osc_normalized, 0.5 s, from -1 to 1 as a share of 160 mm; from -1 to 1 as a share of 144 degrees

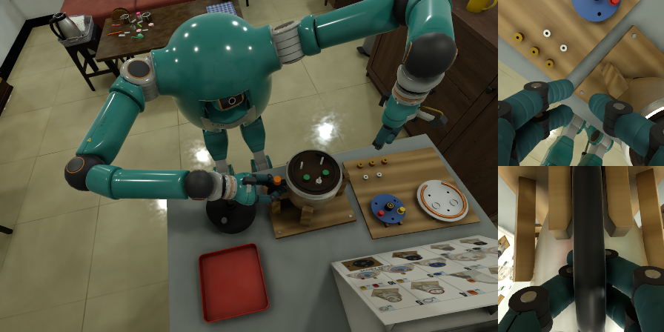R 484 98 131, 1 84 -54, -100 1 0, 0, tips 0 14 137, 12 -2 141, -12 -5 141. L 471 360 252, -1 0 -100, 59 -80 -1, 12, tips 0 15 146, 12 -14 146, -12 -14 146. Base. Camera 798 20 784, -54 1 -84, 19 97 -11

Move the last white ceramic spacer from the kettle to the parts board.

[0.000, 0.000, 0.000, 0.000, 0.000, 0.000, 1.00, 0.000, 0.000, 0.000, 0.000, 0.000, 0.000, 0.000, 0.000, 0.000, 0.180, -0.787, -0.006, 0.001, 0.000, -0.010, 0.82, 0.000, 0.000, 0.000, 0.000, 0.000, 0.000, 0.000, 0.000, 0.000, 0.000, 0.000, 0.000]
